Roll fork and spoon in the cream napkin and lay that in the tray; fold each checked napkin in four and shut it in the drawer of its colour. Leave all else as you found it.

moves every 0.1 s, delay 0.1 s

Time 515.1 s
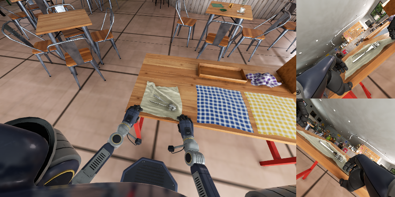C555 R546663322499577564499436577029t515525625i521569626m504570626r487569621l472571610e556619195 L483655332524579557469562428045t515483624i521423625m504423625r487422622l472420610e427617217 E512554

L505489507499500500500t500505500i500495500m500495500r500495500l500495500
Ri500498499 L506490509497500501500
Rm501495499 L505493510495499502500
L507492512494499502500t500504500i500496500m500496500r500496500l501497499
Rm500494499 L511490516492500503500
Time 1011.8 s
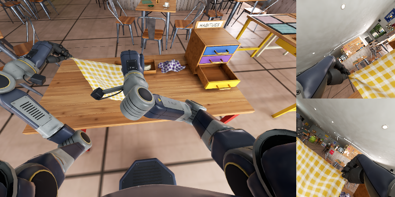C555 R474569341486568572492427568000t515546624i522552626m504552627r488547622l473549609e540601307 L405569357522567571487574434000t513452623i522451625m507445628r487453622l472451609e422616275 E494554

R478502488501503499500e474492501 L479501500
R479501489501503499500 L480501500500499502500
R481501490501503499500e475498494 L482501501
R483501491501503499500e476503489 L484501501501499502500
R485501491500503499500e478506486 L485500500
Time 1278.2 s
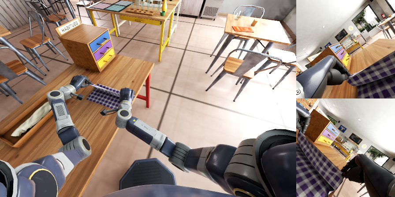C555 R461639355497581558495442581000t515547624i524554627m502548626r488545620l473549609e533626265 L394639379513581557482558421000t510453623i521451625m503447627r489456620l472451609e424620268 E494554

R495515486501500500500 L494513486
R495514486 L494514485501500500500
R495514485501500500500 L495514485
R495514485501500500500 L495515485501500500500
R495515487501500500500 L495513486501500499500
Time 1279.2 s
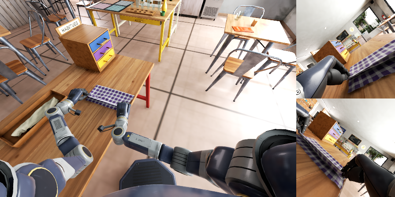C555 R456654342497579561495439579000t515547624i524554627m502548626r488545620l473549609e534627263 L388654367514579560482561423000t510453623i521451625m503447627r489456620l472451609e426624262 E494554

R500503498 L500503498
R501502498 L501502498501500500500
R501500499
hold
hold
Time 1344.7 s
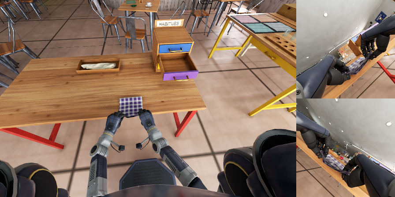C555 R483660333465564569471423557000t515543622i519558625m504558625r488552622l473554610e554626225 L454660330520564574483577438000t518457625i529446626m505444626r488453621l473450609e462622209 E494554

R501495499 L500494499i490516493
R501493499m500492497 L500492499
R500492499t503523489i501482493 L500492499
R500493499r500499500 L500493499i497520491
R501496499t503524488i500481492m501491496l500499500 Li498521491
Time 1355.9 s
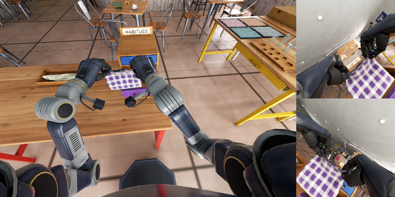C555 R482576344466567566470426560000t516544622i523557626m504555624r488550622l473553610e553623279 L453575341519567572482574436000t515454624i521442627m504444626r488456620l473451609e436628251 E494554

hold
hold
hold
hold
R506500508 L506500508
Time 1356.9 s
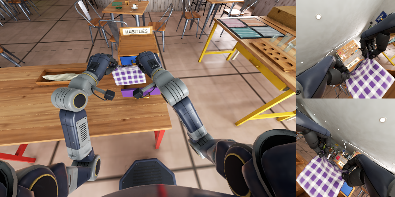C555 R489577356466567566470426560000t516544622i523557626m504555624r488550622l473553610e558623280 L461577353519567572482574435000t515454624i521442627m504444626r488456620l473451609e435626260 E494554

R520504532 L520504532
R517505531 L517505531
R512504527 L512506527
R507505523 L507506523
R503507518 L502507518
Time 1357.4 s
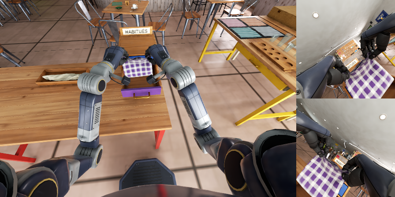C555 R498580373466567566470426560000t516544622i523557626m504555624r488550622l473553610e562620283 L469580370519567572482574435000t515454624i521442627m504444626r488456620l473451609e436623269 E494554

R500509515 L498510515501500499500
R498511514501500500500 L497512513502500499500
R498514513502500500500 L497515513
R499516511502500501500 L498516512502500500500
R499516510502500501500 L499516511
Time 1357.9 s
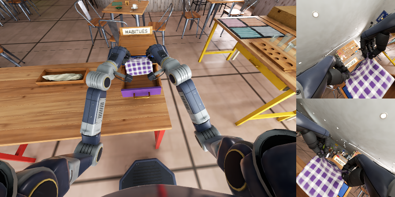C555 R498586382466566567470425559000t516544622i523557626m504555624r488550622l473553610e562620283 L469587379520566573483575437000t515454624i521442627m504444626r488456620l473451609e436623268 E494554

R499514509e502500499 L499514509501500499500
R499513508e503499501 L499512508
R500511508 L499511507501500500500
R499509507 L499509507
R499508506 L499508506
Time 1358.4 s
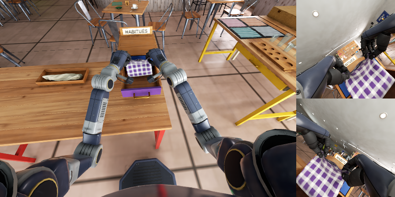C555 R497594387465565568471424558000t516544622i523557626m504555624r488550622l473553610e563620283 L468594384520564574483577438000t515454624i521442627m504444626r488456620l473451609e435623267 E494554

R499508506 L499507505
R500506505 L499506504
R500504503 L499504503
L499502501
hold
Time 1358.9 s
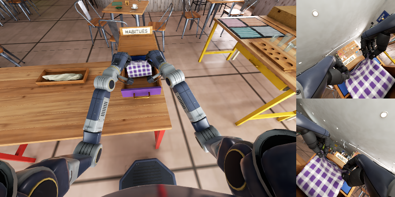C555 R497598390465565568471424558000t516544622i523557626m504555624r488550622l473553610e562620283 L468597387520564574483577438000t515454624i521442627m504444626r488456620l473451609e435623268 E494554

hold
hold
L500499499
hold
hold
R500499498
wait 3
R500501499 L500502499
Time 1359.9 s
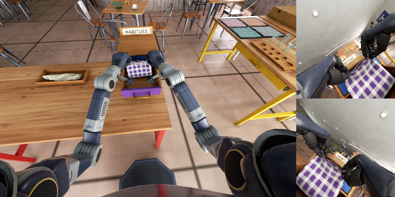C555 R497598390465565568471424558000t516544622i523557626m504555624r488550622l473553610e562620283 L468597387520564574483577438000t515454624i521442627m504444626r488456620l473451609e435623268 E494554

R500504499 L500505499
R500507499 L500507499
R500508499 L500507499
R500508498 L500507498
R501507498 L500508498
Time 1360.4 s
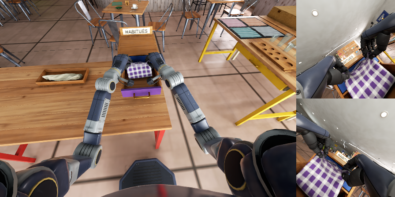C555 R497601390465565568471424558000t516544622i523557626m504555624r488550622l473553610e562621281 L468601387520564574483577438000t515454624i521442627m504444626r488456620l473451609e435623266 E494554

R501507497499500500500 L500508497499500500500
R500508496498500499500 L500508496498500501500
R500508495 L500507496498500501500
R500508495499500499500 L500507496498500500500
R500507495498500499500 L500508495498500500500
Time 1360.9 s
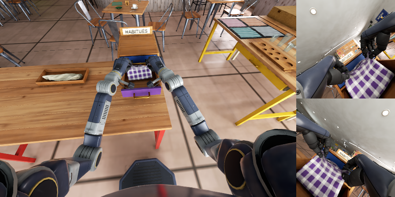C555 R497606388466566567470425559000t516544622i523557626m504555624r488550622l473553610e562622279 L468606386520567572483575436000t515454624i521442627m504444626r488456620l473451609e435624264 E494554

R500508496498500499500 L500508495498500501500
R500508496498500499500 L500508496497500501500
R501508495497500499500 L501507496497500501500
R501506496498500499500 L501506496498500501500
R501504497499500499500 L500504496
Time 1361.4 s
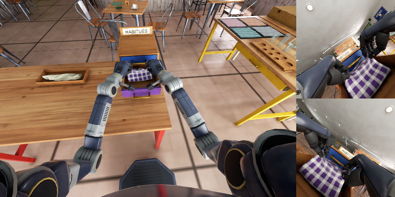C555 R497610387467570564468428562000t516544622i523557626m504555624r488550622l473553610e562623277 L468611384518570569482571432000t515454624i521442627m504444626r488456620l473451609e436625262 E494554

R500502498499500499500 L500502498499500500500
hold
hold
hold
R501501496499500499500 L500501496499500501500
R501502493497500499500 L500502493497500501500
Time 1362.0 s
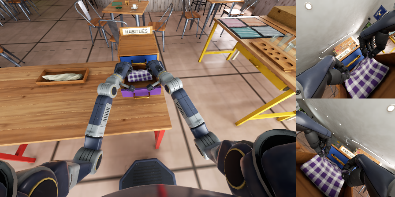C555 R497611386468571563468430563000t516544622i523557626m504555624r488550622l473553610e562623277 L468611384518571568481571432000t515454624i521442627m504444626r488456620l473451609e436625262 E494554

R500503492496500498500 L500503491496500501500
R500504491496500498500 L500504491496500501500
R501504490496500498500 L501504491495500501500
R501504490495500498500 L501503491495500502500
R501503491495500497500 L501503491495500502500
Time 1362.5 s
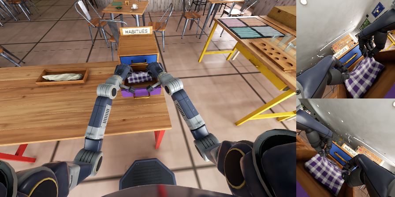C555 R498614382471576557465436568000t516544622i523557626m504555624r488550622l473553610e561624275 L469614379517576562480564426000t515454624i521442627m504444626r488456620l473451609e437626261 E494554

R501503491495500497500 L501504491495500501500
R500502491496500498500 L501503491495500501500
R500503492495500498500 L500503490495500502500
R501503492495500497500 L501503491495500502500
R501501492496500497500 L501503492495500501500
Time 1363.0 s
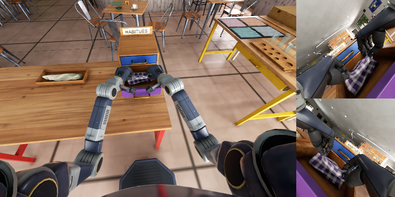C555 R498616377474583550463444574000t516544622i523557626m504555624r488550622l473553610e561624275 L469616375514582555478557420000t515454624i521442627m504444626r488456620l473451609e437626260 E494554

R500501493497500498500 L501502493496500501500
R500501495497500499500 L501501494497500501500
hold
L500499498
hold
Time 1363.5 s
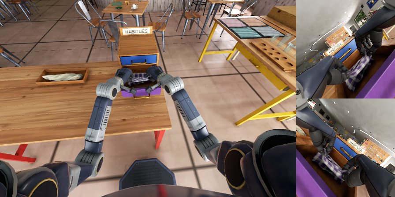C555 R498617375477586546461449577000t516544622i523557626m504555624r488550622l473553610e561624276 L470618372513586550478552417000t515454624i521442627m504444626r488456620l473451609e437626260 E494554

hold
R501500497 L500500498499500500500
R501501495499499499500 L500501496498501501500
R501502493498499498500 L500502494498501501500
R501502493497499498500 L500503492498500501500
R500503493497499499500 L501503492497500501500
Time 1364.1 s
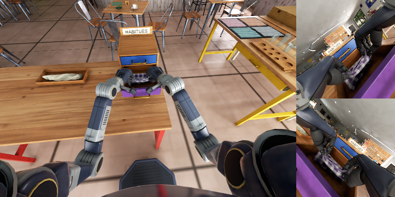C555 R499618373478587544460451577000t516544622i523557626m504555624r488550622l473553610e561624275 L470618370513587548477549416000t515454624i521442627m504444626r488456620l473451609e437626260 E494554

R500503493498499499500 L501502493497501501500
R501502493498500499500 L500502494
R501501495498500499500 L500502495498501500500
R500500497
L499499499
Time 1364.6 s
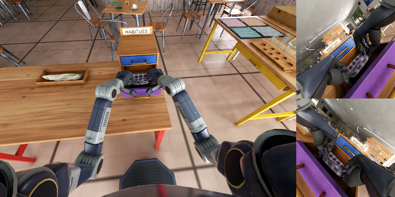C555 R499619370479589540458455579000t516544622i523557626m504555624r488550622l473553610e561624275 L470620368513589544475545414000t516454624i521442627m504444626r488456620l473451609e437626259 E494554

hold
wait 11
Rt502523489i497482493 L500499498t503470485i499522491m500510495l500499500
R501500498t501514494i498487495m500497499r500503500l500502500 L500499498t502480490i499517493m500507496r500497501l500497500
R501500497t499500500i499496498m500502500r500508500l500505500 L499499497t500499498i500505497m500500499r499489502l499492501
R501499497t499491502i500502499m500505501l499508500 L499499497t499507500i500503498r500491501l500494500
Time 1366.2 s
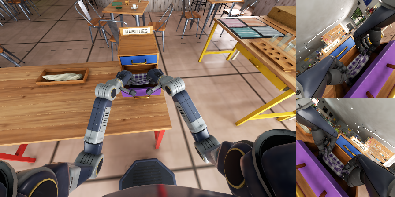C555 R499620370479589540458455579000t516544622i522557626m504555624r488553622l473555609e561624274 L470620367513589543475545414000t516455624i520442627m504445625r488452621l472448609e437626259 E494554

R501499497t499486502i499506499m500508501r500508500l500509500 L499499497t499515500i501495499m501492500r500489500l501491500
R501499497t499487502i499504500m500505501r500505500 L500499497t499510500i500500499m500497500r500494500l500495499
R501499496t500490501i499507501m500506501r500508500l500507500 L500499496t500514500i500491500m500491500r500490501l499489500
R501499496t500496500i500503500m500503500 L500499496t500504500i500497500m500497500r500494501l500494500
R500498496t500498500i500503500m500504500r500505500l500505500 L500498495t500504500i500494500m500495500r500493500l500493500
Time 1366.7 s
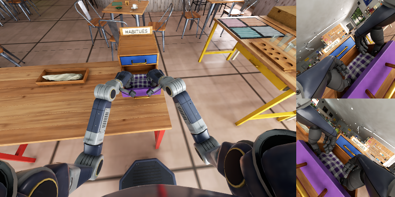C555 R500620369479589540458455579021t515528625i521564626m504564626r488565622l472566610e561625273 L470620366513589544475545414020t515472624i521436625m504437625r488437622l472435609e438627258 E494554

R500497495t500498500i500502500m500503500r500503500 L500497495t500502500i500497500m500497500r500495500l501496500
R501495494m500502500 L500496494m500497500l500497500
R501494494t500497500i500502500m500502500l500502500 L500494494i500498500m500498500l500498500
R501492493r500501500 L500492493
R501492492t500496500i500502500r500501500 L500492492t501503500i500498500m500498500r500498500l500498500
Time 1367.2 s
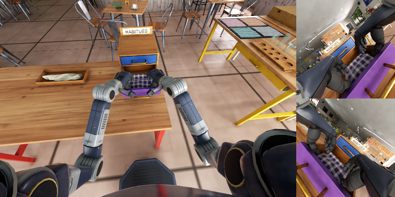C555 R500617366479589540458455579025t515527624i521567625m504568625r488568622l472570610e561625272 L470617363513589544475545414025t515473624i521433625m504433625r488433622l472430609e438627257 E494554

R501492492m500501500r500501500 L500492492i500499500
R501492493m500501500r500502500l500501500 L500492493i500499500
R501493493i500501500r500501500e504499501 L500492493t500501500i500499500m500499500l500499500
R501493493t500499500i500501500m500501500r500501500l500502500 L500493493t500501500m500499500r500499500l500499500
R502493492i500501500m500501500r500501500 L500493492i500499500
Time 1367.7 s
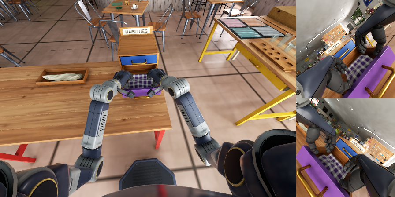C555 R501613363479589540458455579029t515525624i521569625m504569625r488569622l472571610e562625272 L470613360513589544475545414029t515475624i521431625m504431625r488431622l472429609e438627256 E494554

R502492492t500499500i500501500m500502500l500502500 L500493492t500501500i500499500m500499500r500499500l500499500
R502492493i500501500r500501500 L500492493t500501500i500499500m500499500r500499500l500499500
R501491494t500498500i500502500r500502500 L500492494t500502500i500498500m500498500r500498500l500498500
R501490496m500501500l500501500 L500489495
R501487497i500502500m500501500l500502500 L499486496t500502500i500498500l500498500
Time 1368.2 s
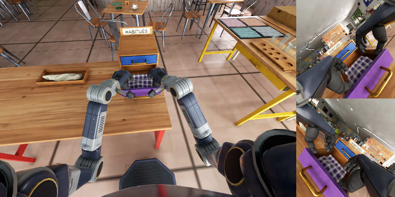C555 R502609360479589540458455579033t514523624i521571625m504571625r488572622l472573610e562625273 L470609357513589544475545414033t515477624i521429625m504429625r488428622l472427609e438627257 E494554

R502483498i500501500m500501500 L499483497m500499500
R502481498t501498500i500501500m500502500r500501500 L498481497t500502500i500499500m500499500r500499500l500498500
R502480497i500501500 L498480497i500499500m500499500l500499500
R502480497t500498500i500502500r500502500l500501500 L497480497t500502500i500499500m500498500r500498500l500499500
R502480498i500501500m500501500 L497480498i500499500l500499500
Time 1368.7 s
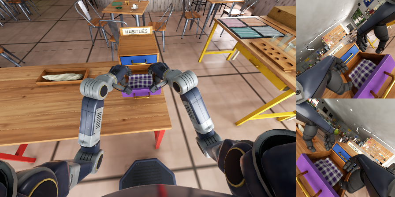C555 R503599359479589540458455579037t515521624i521573626m504573626r488573622l472575610e564621280 L469599355513589544475545414037t515479624i521427625m504427625r488427622l472425609e436625264 E494554

R502481498t500498500i500502500m500501500r500502500l500502500 L498481498i500498500m500498500r500498500l500498500
R501485498i500501500m500501500 L499485498t500501500
R501489498 L499489498i500499500
R501494498 L499494498
R500497499
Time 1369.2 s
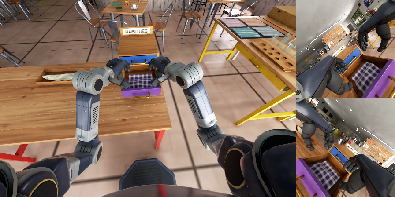C555 R503592358479589540458455579040t515519624i521574626m504574626r488575622l472577610e565618286 L468592355513589543475545414040t515480624i521426625m504425625r488425622l472423609e436622270 E494554

L500499499
hold
hold
hold
R500500499
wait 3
L496498503499502501500
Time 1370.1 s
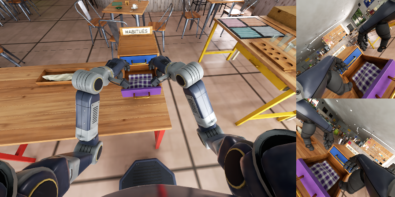C555 R503592358479589540458455579040t515519624i521574626m504574626r488575622l472577610e565618286 L468592355513589544475545414040t515480624i521426625m504425625r488425622l472423609e436622270 E494554

L492496507498505502500
L490494510496508502500
L488494511495509503500
L486493512495510504500
L485493513495511504500e483481522
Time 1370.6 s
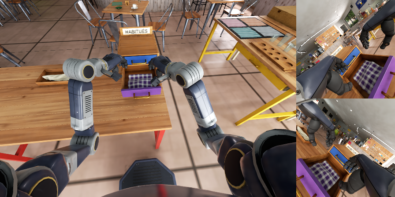C555 R503592358479589540458455579040t515519624i521574626m504574626r488575622l472577610e565618286 L462590360513593535461537416040t515480624i521426625m504425625r488425622l472423609e430615280 E494554

L485492513495512503500
L485492514494512503500
L484491515494512504500
L485491514494512504500
L486492513495511503500
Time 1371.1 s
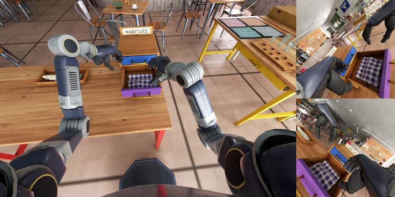C555 R503592358479589540458455579040t515519624i521574626m504574626r488575622l472577610e565618286 L454586368513597521440524424040t515480624i521426625m504425625r488425622l472423609e423602291 E494554

L486492513496510503500
L488492511496509503500
L490493510496508503500
L492495508497507502500
L494497506498505502500
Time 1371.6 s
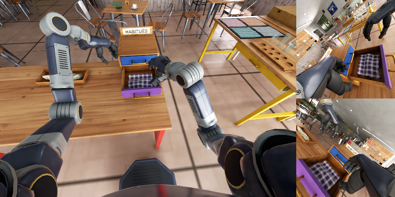C555 R503592358479589540458455579040t515519624i521574626m504574626r488575622l472577610e565618286 L448583374511599511427516434040t515480624i521426625m504425625r488425622l472423609e419589299 E494554

L496498502
hold
L500499499500500500500
hold
R500500499 L501499499
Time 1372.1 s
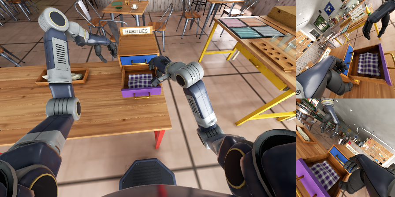C555 R503592358479589540458455579040t515519624i521574626m504574626r488575622l472577610e565618286 L446582375510599509425514435040t515480624i521426625m504425625r488425622l472423609e419587300 E494554

hold
hold
R495504506500503500500t500502500i500498500m500499500r500496500l500496500
R489508514500507500500t500508499i500495499m500497499r500493500l500493500
R484511521500510500500t500505500i500494500m500494500r500494500l500496500
R481512524500513500500t500507500i500491500m500491500r500494500l501495500
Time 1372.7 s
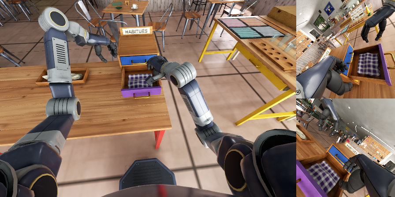C555 R499596364483590541466455583031t515524624i521570625m504571625r488569622l472571610e562617288 L446582375510599509425514435040t515480624i521426625m504425625r488425622l472423609e419587300 E494554

R480514525500514500500t500502500i500496500m500495500r500494500l501494500e484491516
R479515526500513500500t500506501i500495500m500495500r500494500
R481515526500512500500t500509500i500495500m500495500r500494500l500494500
R483516523500511500500t500503500m500495500r500494500l500494500
R487516519501509500500t500505500i500495500m500495500r500494500l500494500
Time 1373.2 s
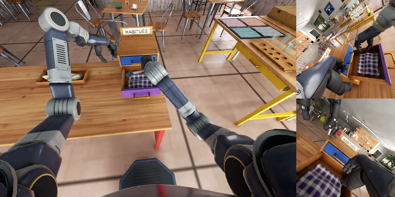C555 R489604378493590543486457589014t515533624i521561625m504562625r488560622l473563610e552612296 L446583375510599509425514435040t515480624i521426625m504425625r488425622l472423609e419588300 E494554

R492515515501506500500t500504500i500495500m500495500r500494500l500494500
R497516510t500504500i500495500m500495500r500494500l500494500
R499517507t500505500i500494500m500495500r500494500l500494500
R500519505t500504500i500494500m500494500
R500519504t500504500i500495500m500494500
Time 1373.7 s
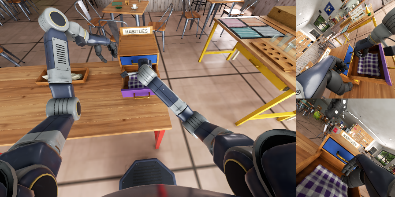C555 R486614384495590543491456589001t515538624i521554626m504554626r488551622l472554610e549613296 L446583375510599509425514435040t515480624i521426625m504425625r488425622l472423609e419588300 E494554

R501518504t500505500
R501517503t500504499i500496499m500499499
R500515502t501511496i499493497m500497498
R500513501t501515494i499491496m501496498
R500511500t502521491i499488495m501494498
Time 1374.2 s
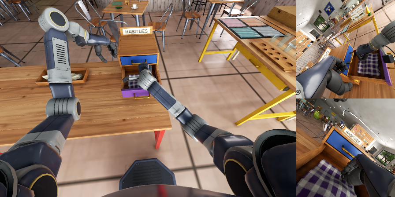C555 R486623386495590544490456589000t515543624i521551626m504549624r488551622l472553610e550615293 L446583375510599509425514435040t515480624i521426625m504425625r488425622l472423609e419588300 E494554

R501510500
R501508500
R501507500e502499502
R500506500i498487494m500495497r500498500l500499500
R501503501i498486494r500496500l500496500
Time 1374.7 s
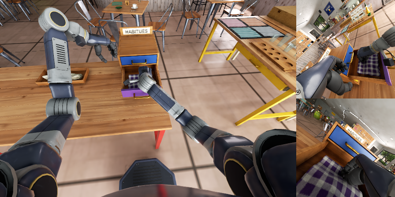C555 R486628387495590544491456589000t515545623i522551626m504549625r488550622l472553610e550615292 L446583375510599509425514435040t515480624i521426625m504425625r488425622l472423609e419588300 E494554

R500501501
R500499502i496488495
R500499504
R500499506
R500499506i499487495
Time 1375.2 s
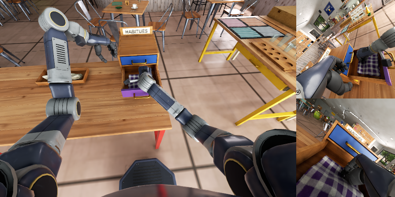C555 R486628389495590544490456589000t513546623i520551626m504550625r488547622l472549610e550614294 L446583375510599509425514435040t515480624i521426625m504425625r488425622l472423609e419588300 E494554

R500499506
R500499505
R500499503t504517493i497488495
hold
hold
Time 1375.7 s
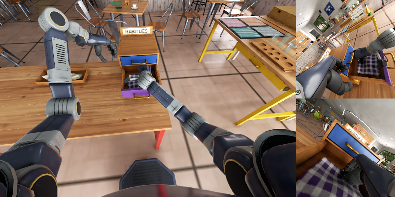C555 R486628392495590544490456589000t514546623i523548625m504550625r488547622l472549610e549613295 L446583375510599509425514435040t515480624i521426625m504425625r488425622l472423609e419588300 E494554

Rm501494497
Rt504517492
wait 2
R501494496499500500500
R501489493
R502487491498500500500
R502488490497500499500
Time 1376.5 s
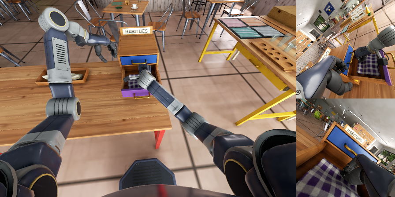C555 R486625390495591542490458590000t514546623i523548625m505550625r488547622l472549610e549613295 L447583375510599509425514435040t515480624i521426625m504425625r488425622l472423609e419588300 E494554

R501489491496500499500t503510495i497493497m500497498r500503500l500503500
R500492491494500500500t502501499i498500499m500501499r500505500l500504500
R499494490492500500500t501486501i499511500m500507499r500514500l499515501
R499495489490500499500t502494501i499505500m500505500r500506500l500504499
R499495489488500498500t502487502i501512500m500509501r500508499l500510500
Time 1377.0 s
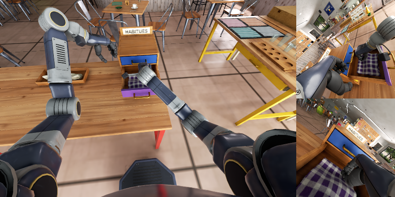C555 R486621384497595530490470595002t514538624i521554625m504555624r488557622l472559610e548611298 L446583375510599509425514435040t515480624i521426625m504425625r488425622l472423609e419588300 E494554

R499495490488500498500t501496501i500506500m500505501r500503500l501503499
R498496490488500499500t500489500i500512500m500512500r500509500l499511500
R498496490488500499500t500498500i499503500m500504500r500504500l500503500
R499496492489500499500t500490500i500509500m500510500r500510500l500509500
R500497494491500499500t500497500i500503500m500503500r500504500l501503500
